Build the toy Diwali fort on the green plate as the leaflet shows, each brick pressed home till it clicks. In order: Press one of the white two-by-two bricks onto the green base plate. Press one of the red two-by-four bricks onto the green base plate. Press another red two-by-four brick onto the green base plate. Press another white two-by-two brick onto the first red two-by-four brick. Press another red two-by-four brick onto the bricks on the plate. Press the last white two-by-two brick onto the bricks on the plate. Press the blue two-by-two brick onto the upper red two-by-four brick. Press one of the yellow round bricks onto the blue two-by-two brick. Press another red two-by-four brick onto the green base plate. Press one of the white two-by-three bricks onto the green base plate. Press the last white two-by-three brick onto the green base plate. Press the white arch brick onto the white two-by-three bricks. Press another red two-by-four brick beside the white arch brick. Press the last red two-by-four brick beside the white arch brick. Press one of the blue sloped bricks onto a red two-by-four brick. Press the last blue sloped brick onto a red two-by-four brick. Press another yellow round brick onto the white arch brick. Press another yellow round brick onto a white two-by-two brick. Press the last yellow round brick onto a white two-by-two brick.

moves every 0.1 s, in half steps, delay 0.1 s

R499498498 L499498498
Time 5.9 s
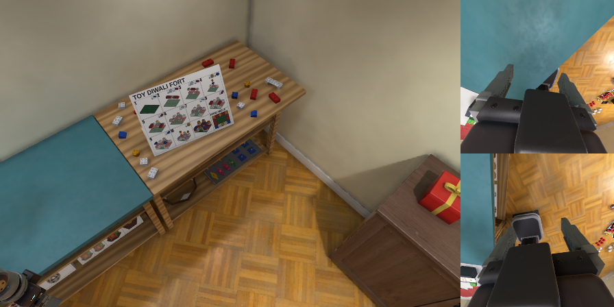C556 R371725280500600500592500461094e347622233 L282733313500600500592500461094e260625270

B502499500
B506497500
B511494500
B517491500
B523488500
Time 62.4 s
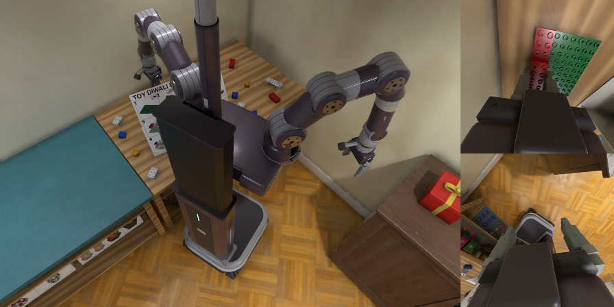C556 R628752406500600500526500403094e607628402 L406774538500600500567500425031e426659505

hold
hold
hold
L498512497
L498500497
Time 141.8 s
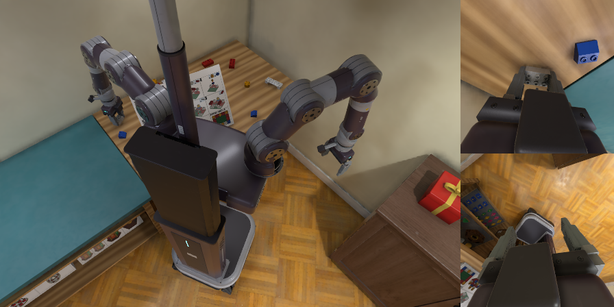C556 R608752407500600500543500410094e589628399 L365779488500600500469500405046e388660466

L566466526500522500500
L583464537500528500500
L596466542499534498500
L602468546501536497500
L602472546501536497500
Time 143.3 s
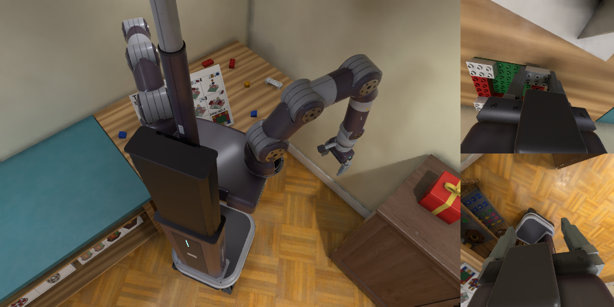C556 R608752407500600500543500410094e589628399 L412776509500600500425500434046e420654484

hold
hold
L499500498
hold
hold
hold
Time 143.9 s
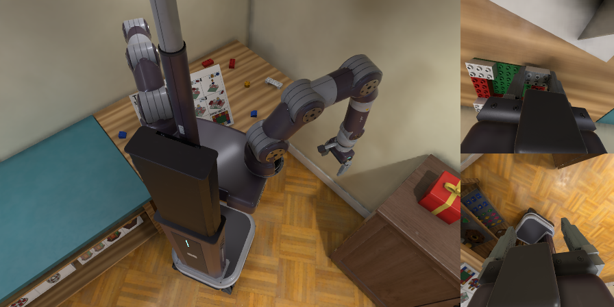C556 R608752407500600500543500410094e589628399 L412777509500600500425500434046e420654484

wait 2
L493498505
L488500509
L490500508
L493500505
L498502501
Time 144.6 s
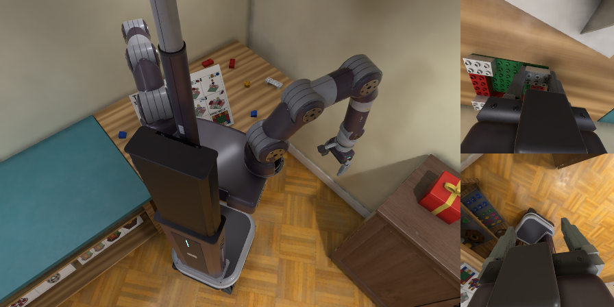C556 R608752407500600500543500410094e589628399 L411777510500600500425500434046e419655484

L499506498
L499508498
L499508498
L499508498
L499512498
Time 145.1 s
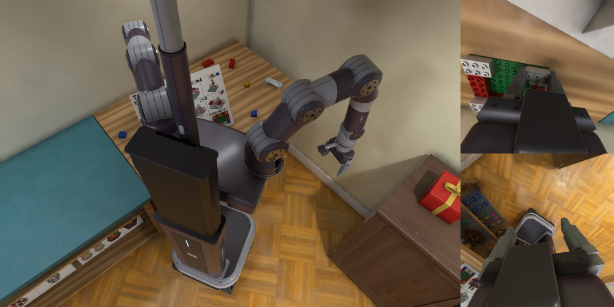C556 R609752406500600500543500410094e589628399 L411778511500600500425500434046e419657485

L500518500
L500522500
hold
hold
hold
L502508499
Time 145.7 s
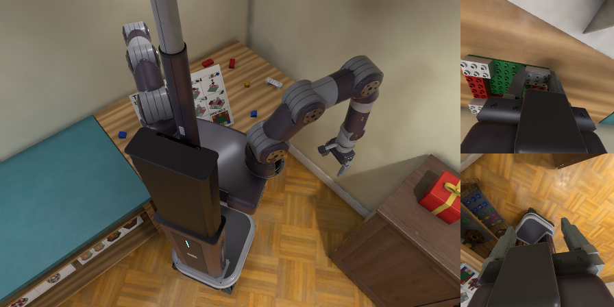C556 R609752406500600500543500410094e589628399 L411779511500600500425500434046e419658485

L502500499
hold
L502498499500500500515
L501498497500500500511
hold
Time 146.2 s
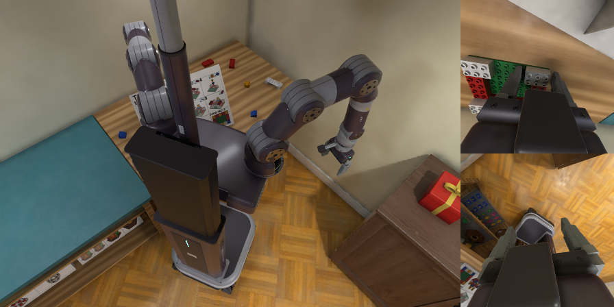C556 R608752407500600500543500410094e589628399 L411779511500600500425500434061e420657485

hold
hold
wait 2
R499500485500502500500 L499488498
R500500468500508500500 L497474497
R501498442500518500500 L497454497
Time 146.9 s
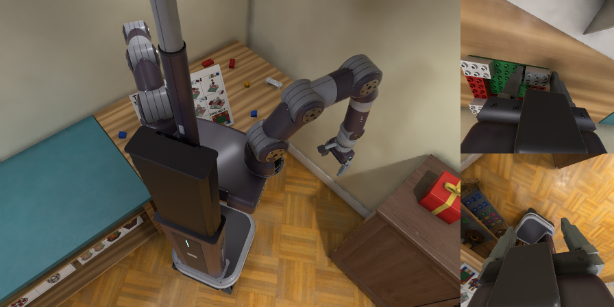C556 R608752406500600500542500409094e589628398 L411778511500600500425500434057e420657485

R501498418500530500500 L499442496
R502502399500538500500 L499450498
R501504392500542500500 L499466498
R501502397500542500500 L499482498
R501500409497536499500
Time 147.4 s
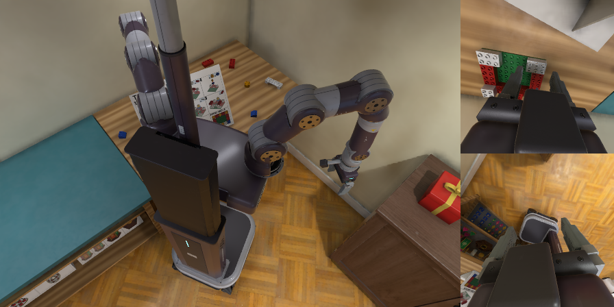C556 R609752383500600501515501401094e591627381 L410766510500600501425500434057e420646482

R502500433497524499500
R501500459498512501500
R501500480
hold
hold
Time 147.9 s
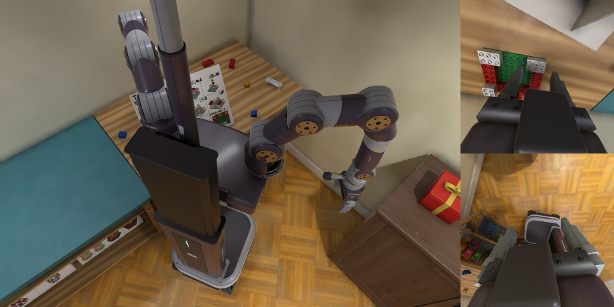C556 R609752368500600501496500400094e591628370 L410766510500600500425500434057e420646482

hold
hold
hold
L497498499
hold
hold
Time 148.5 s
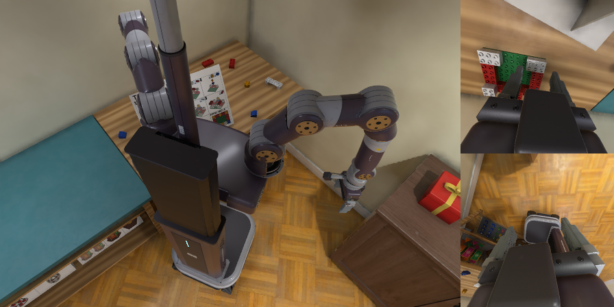C556 R609753368500600500496500400094e591628370 L410766510500600500425500434057e420646482

hold
L499500498 B502499500
B508496500
B518491500
B527486501
B535481501
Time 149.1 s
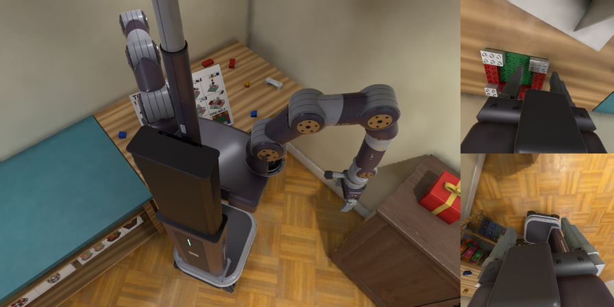C556 R611752370500600500496500400094e595628373 L412766512500600501425501434057e423646484

B542477501
B549474501
B553472501
B557470501
B559468501
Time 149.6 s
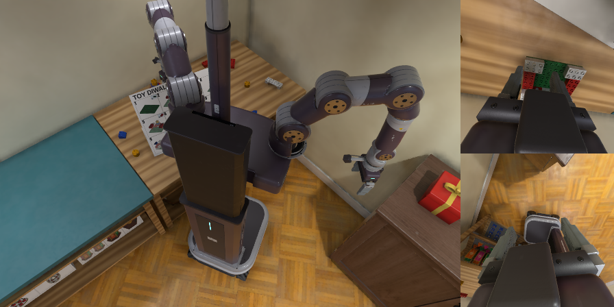C556 R633752389500600500496500400094e615628391 L433766530500600500425500434057e443646501

B560468501
B558469501
B556471501
B552473501
B546475501
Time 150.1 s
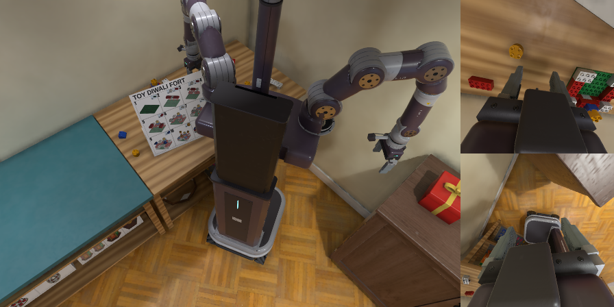C556 R661753413500600500497500400094e643628414 L461766553500600500425500433057e471646524

B539479501
B532483501
B524487500
R495496498 B514492500
hold
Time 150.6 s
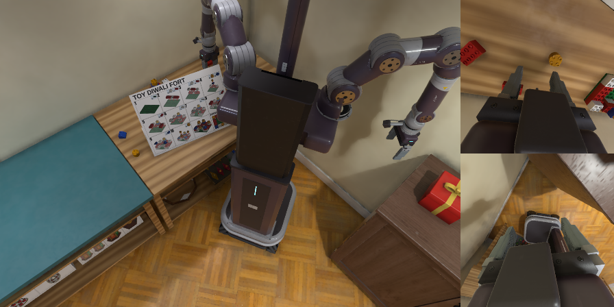C556 R678753428499600500497500400094e660628429 L478766567500600500426500433057e488646539

hold
hold
hold
hold
hold
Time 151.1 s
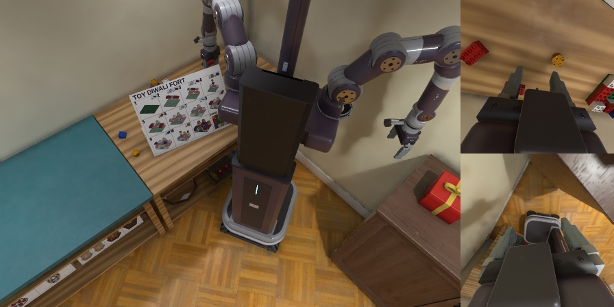C556 R679752428500600500497500400094e661628430 L478766568500600500426500433057e489646540

hold
hold
L509494496
L526488495
L552488491500498500500
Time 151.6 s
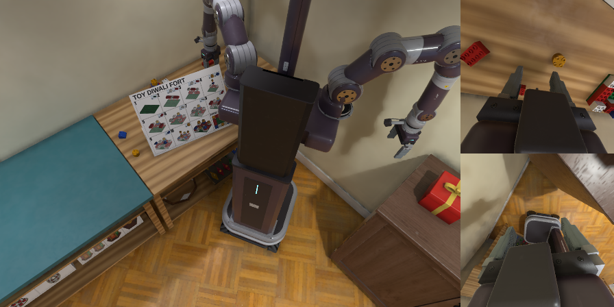C556 R679752428500600500497500400094e661628430 L480766568500600500426500433057e489645540

L579492488500494500488
L599496486500492500500
L610498485499492498500
L615500482499492498500
L615502483499490498500
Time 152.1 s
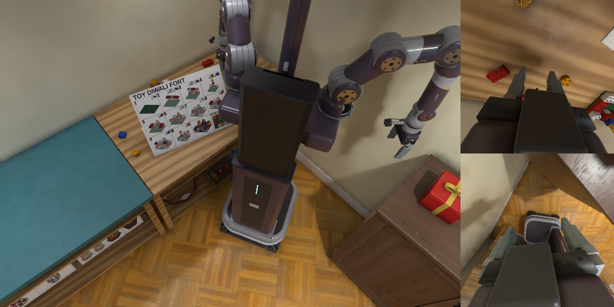C556 R679752428500600500497500400094e661628430 L501764565499600500429500429045e505641541

L617504482499490498500
L615506483499490498500
L613508481499492498500
L613510481501492497500
L609514483501490497500
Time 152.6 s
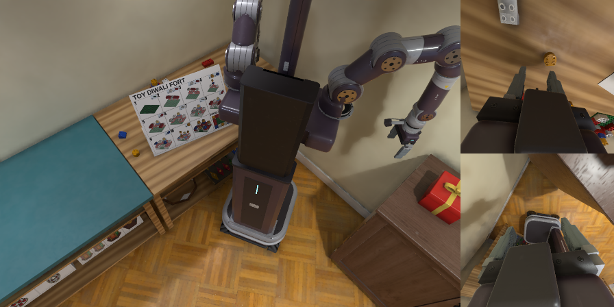C556 R679753428500600500497500400094e661628430 L533765560499600500436499423045e528642539

L604518482499490498500
L596520483499492498500
L584522486499494498500
L556522490
L530520495
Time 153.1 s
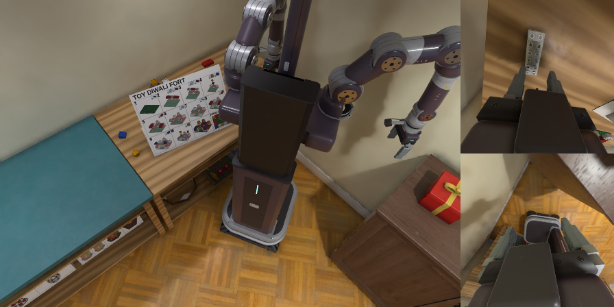C556 R679753428500600500497500400094e661628430 L560771555499600500442499419045e549648535

hold
L502502499
hold
hold
hold
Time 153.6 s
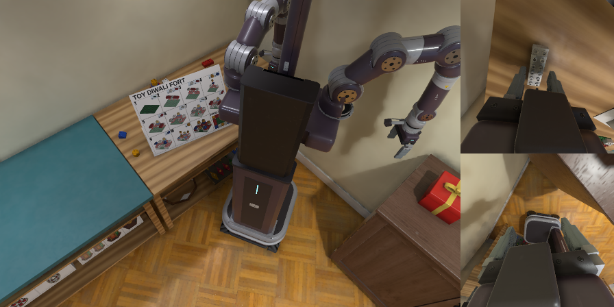C556 R679753428500600500497500400094e661628430 L564773555499600500442500419045e551651534

L500510500
L503522501502498499500
L503528501
L502526499
L499520498
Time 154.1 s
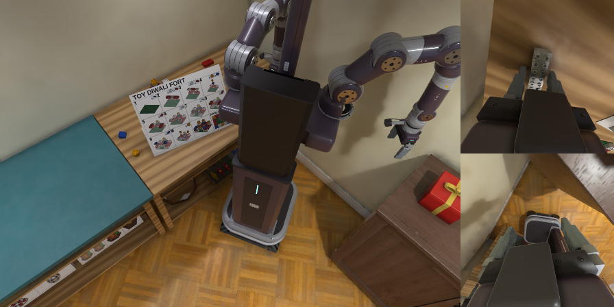C556 R679753428500600500497500400094e661628430 L565778555500600501443500418045e552655535

L499510498
L497502499
hold
L497498499500500500460
L497498499500500500460
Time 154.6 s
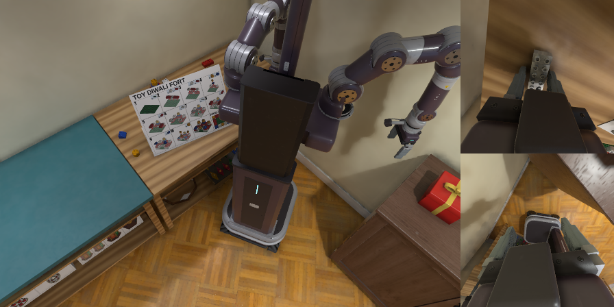C556 R679753428500600500497500400094e661628430 L565781555500600501443500418043e553657535

L498498501499500498469
hold
L497498499500500500500
hold
hold
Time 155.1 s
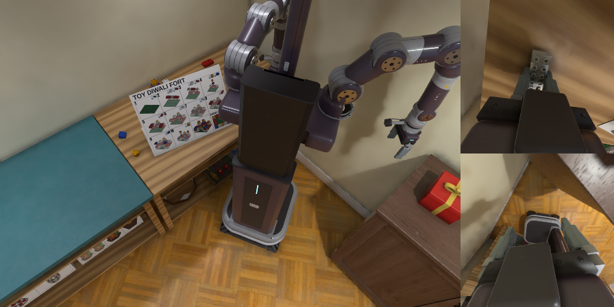C556 R679753428500600500497500400094e661628430 L565780555500600500443500418031e552657535

L494488500
L481478501
L452470499500494500500
L424466496500486500500
L401470492500478500500
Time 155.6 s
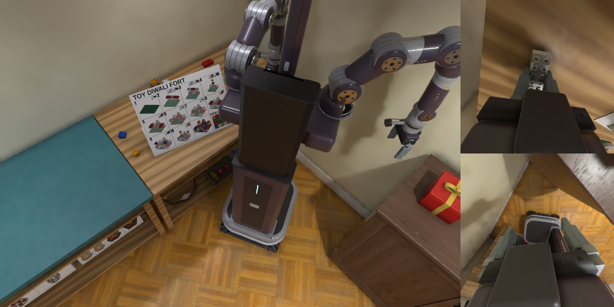C556 R679753428500600500497500400094e661628430 L560776555500600501444501417031e549653536

L389478488500472500500
L383482484498470501500
L380484481499468503500
L380488477499468503500
L383492473498466501500
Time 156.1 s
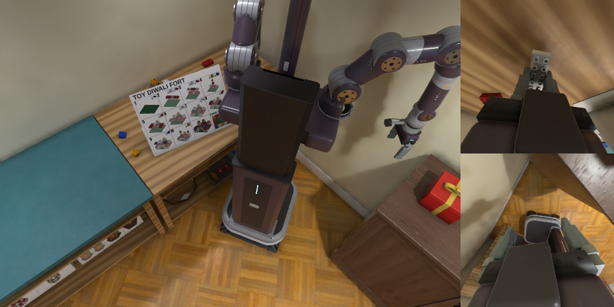C556 R679753428500600500497500400094e662628430 L528770552500600501470501405031e528645539

L386490474500468500500
L384490475500468500500
L386490474500468500500
Re498500501 L386490474498466501500e400492478
Re500500500 L384492475498466501500e406496460
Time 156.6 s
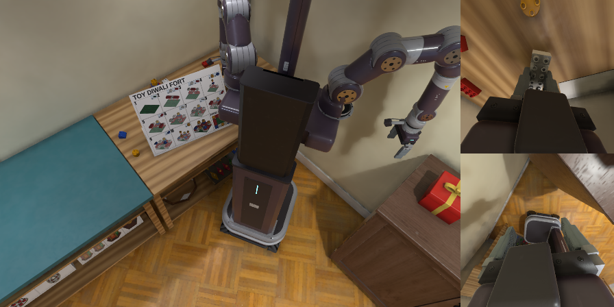C556 R679752428500600500497500400094e662628430 L500768545500600501496501400030e501642538

Re504500499 L382492480501468502500e417500439
Re504500499 L383492478500468500500e424502434
L385492473500468500500
L387498467500468500500
L389502465498466501500
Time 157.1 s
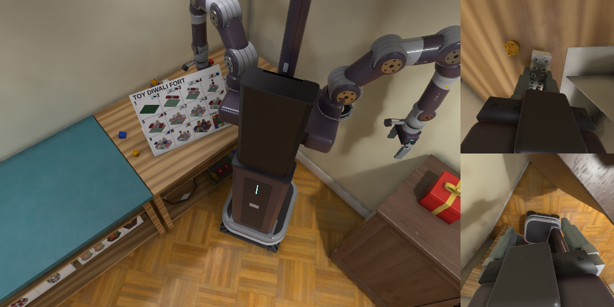C556 R679752428500600500497500400094e662627430 L469767539500600501527501404030e477641526

L386502464499466503500
L387502461499468503500
L389502460499468503500
L388504458499468503500
L399510459499474503500
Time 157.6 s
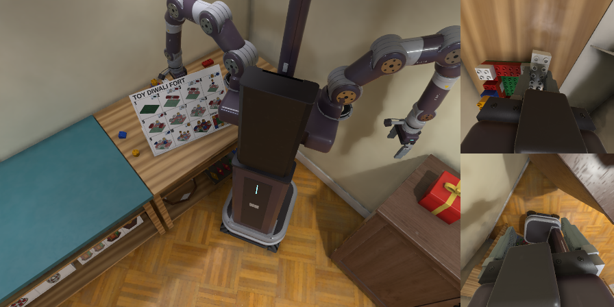C556 R679752428500600500497500400094e662628430 L440767529501600500555500416030e459645513

L415516461501482502500
L442516470501490502500
L467512480
L488508492
L497502497
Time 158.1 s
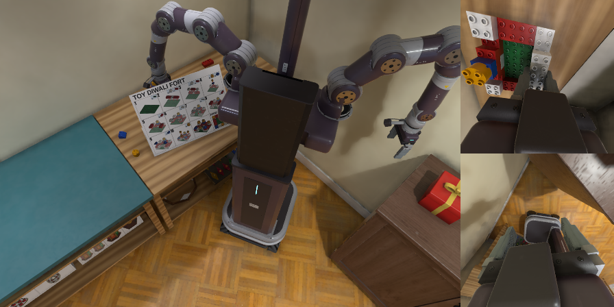C556 R679752428500600500497500400094e662628430 L420771520500600501566500425030e449652505

hold
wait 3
L501500502
L503500501
L503498501
hold
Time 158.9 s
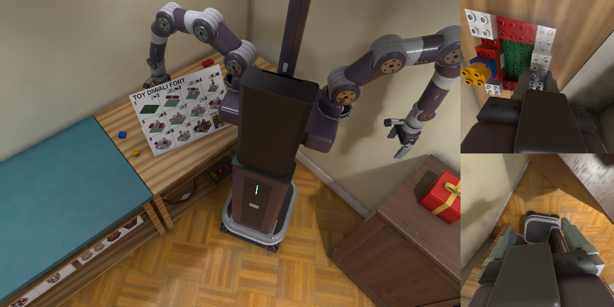C556 R679752428500600500497500400094e662628430 L420772520500600501566501425030e449653505

hold
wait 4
L503504501
L505510502
L505510502
L503508501500502500500
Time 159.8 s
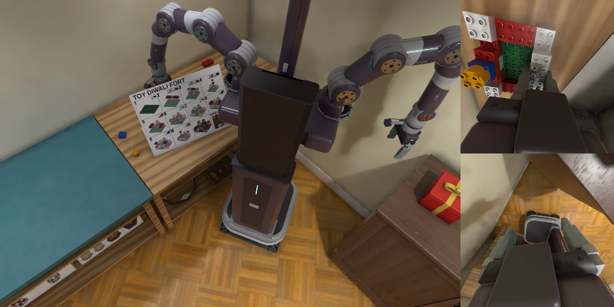C556 R679752428500600500497500400094e662628430 L421773521500600501566501425030e449654505

L503512501
L503518501
L503524501
L503528501
hold
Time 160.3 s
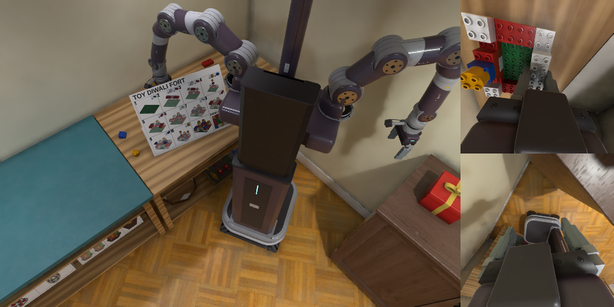C556 R679753428499600500497500400094e662628430 L421773521499600500566501425031e449655506

L503530501499500498500
hold
hold
L503518501
L503510501
L503502501
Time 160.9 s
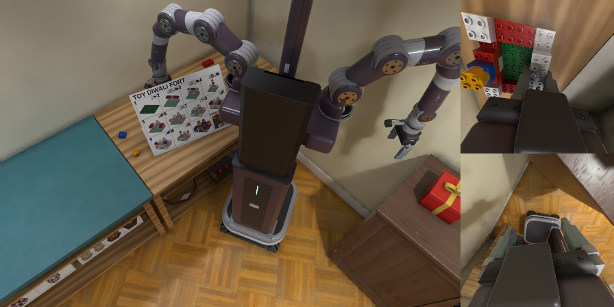C556 R679753428500600500497500400094e662628430 L421773521499600500566501425030e449655506

L503496501
hold
L502500499
L504504499
L502506499
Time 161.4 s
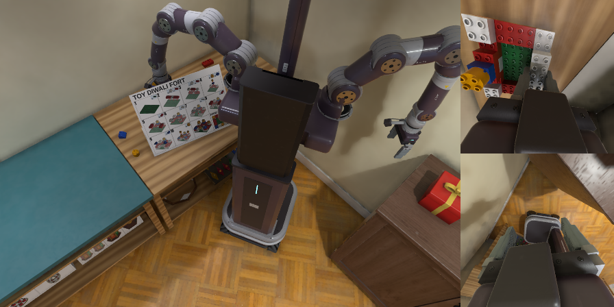C556 R679752428500600500497500400094e662627430 L421773521500600500566500425030e449654506

L500510500
L501514502
L501520502
L501520502
L501522502
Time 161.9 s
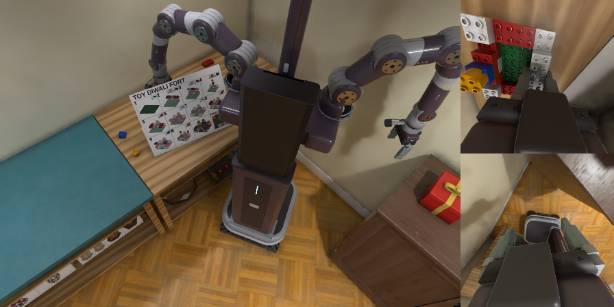C556 R679753428500600500497500400094e662627430 L421774521499600500566501425030e449655506

hold
hold
L501512502
L503506501
L503504501
L501504502499500498514
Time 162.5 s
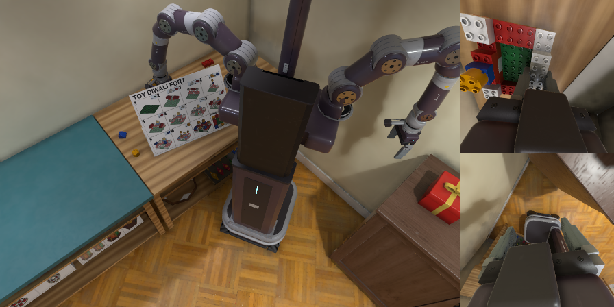C556 R679752428500600500497500400094e662628430 L421774521499600500566501425030e449655506

L501504502499500498511
hold
hold
hold
L502498499
hold
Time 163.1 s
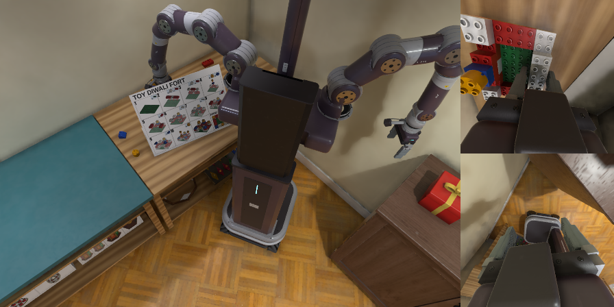C556 R679752428500600500497500400094e662627430 L421775521500600500566500425041e449656506

hold
hold
L499486498
L500472500
L508454505
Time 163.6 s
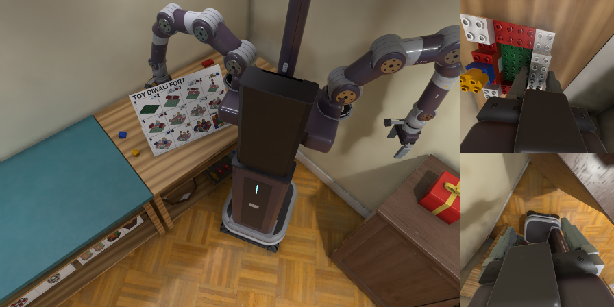C556 R679752428500600500497500400094e662627430 L421773521500600500566500425041e449655506

L521446516500502500500
L544456537500510500500
L567470560500516500536
L581480574500520500500
L587486578499524498500
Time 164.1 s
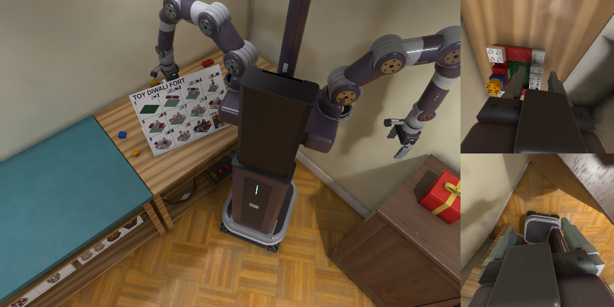C556 R679752428500600500497500400094e662627430 L430763529499600500561501421050e457644510

L589494578499528498500
L589500578501528497500
L589504578501526497500
L587506574502526499500
L590506575502528499500
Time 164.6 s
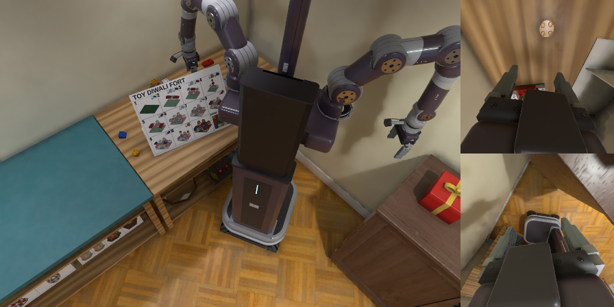C556 R679752428500600500497500400094e662627430 L456762551499600500538500408077e472642525

L591508579501526497500
L590510582501526497500
L589514584502528499500
L586514581502528499500
L584514575501526497500
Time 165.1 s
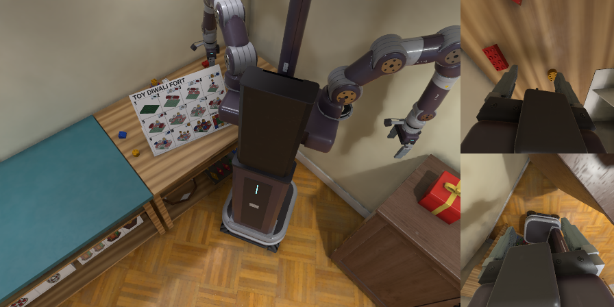C556 R679752428500600500497500400094e662627430 L481765573499600499514500401077e490647538

L585516573501526497500
L584520571502526499500
L579522569502522499500
L567524558502516499500
L543524540
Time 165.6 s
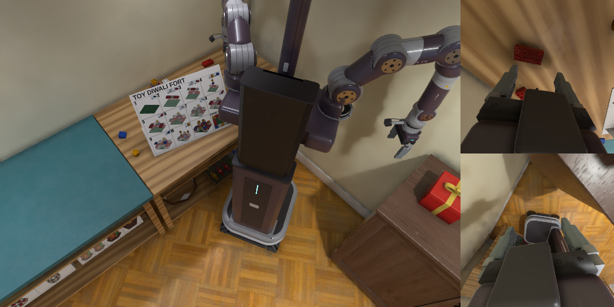C556 R679752428500600500497500400094e662627430 L503770592499600499492499400077e506658546

L521520522
L507510508
hold
L500500500502502499500
hold
